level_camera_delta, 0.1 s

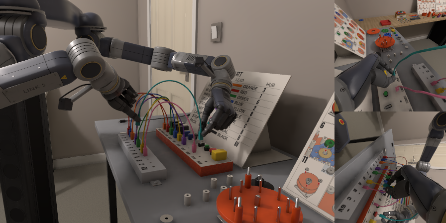R -89 174 690, 63 74 24, -36 0 93, 0, tips 15 37 124, 16 58 125, 7 45 62, -10 42 56, -22 42 51. L 102 211 680, -52 83 -19, -35 -1 94, 0, tips 16 -35 124, 16 -56 125, 7 -45 63, -10 -43 56, -22 -42 51. Base. Camera 316, 0 22 98, 100 0 0

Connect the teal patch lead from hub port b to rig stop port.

R507515493502500493500t502512496i502488496m500500500r500500501l500500500 L497521497499500502499t502487496i502512495m500500500r500500500l501501500 B500500500
